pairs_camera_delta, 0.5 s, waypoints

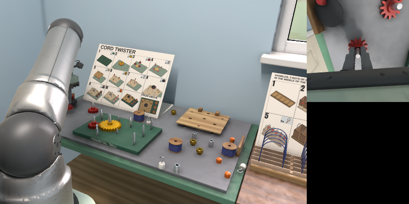R -380 -6 1198, -5 92 38, 89 21 -40, 11. Base. Camera 539, 5 -93 -38

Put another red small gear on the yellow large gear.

position x=+84 y=-36 z=-47 rotation rx=-0.1 ry=-1.5 rz=-0.6 grip=-11 | base forward=+0 left=+0 turn_left=+0.0
